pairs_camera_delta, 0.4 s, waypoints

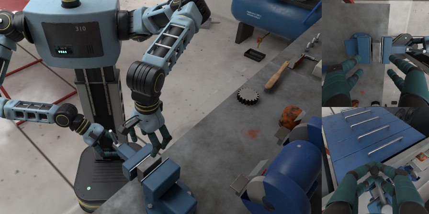R -169 160 1038, 75 60 29, 60 -80 10, 0, tips 20 -6 132, 19 5 129, -19 7 129, -19 -10 130. L -34 97 765, 0 73 69, -72 -48 50, 57, tips 19 37 131, 19 -36 131, -19 -36 131, -19 36 131. Camera 1748, 0 -73 -69

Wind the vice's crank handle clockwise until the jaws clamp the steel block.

R: position x=+43 y=-92 z=-26 rotation rx=+0.3 ry=-0.8 rz=+0.0 grip=+1 thumb thumb_x=-2 thumb_y=+16 thumb_z=-8 index index_x=+0 index_y=-17 index_z=-10 middle middle_x=+0 middle_y=-16 middle_z=-7 ring ring_x=+0 ring_y=+22 ring_z=-11 | L: position x=+2 y=-1 z=+1 grip=+1 thumb thumb_x=+0 thumb_y=+0 thumb_z=+0 index index_x=+0 index_y=+0 index_z=+0 middle middle_x=+0 middle_y=+0 middle_z=+0 ring ring_x=+0 ring_y=+0 ring_z=+0
